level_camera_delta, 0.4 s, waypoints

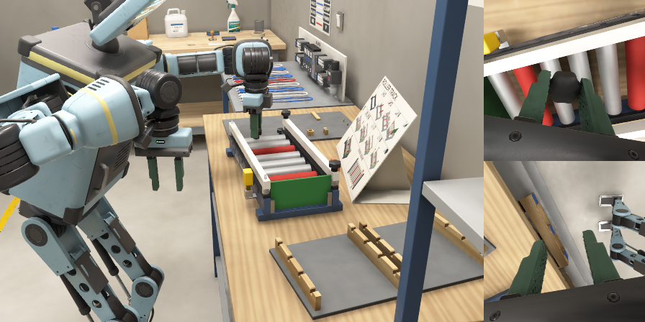R -169 460 923, 0 100 0, -100 0 9, 41. L 30 494 1324, 0 100 1, 27 0 96, 31. Base. Camera 682, -1 41 91, 100 2 0

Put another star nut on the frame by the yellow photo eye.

R500500500500500500500 L515501357500500499490 B500500500
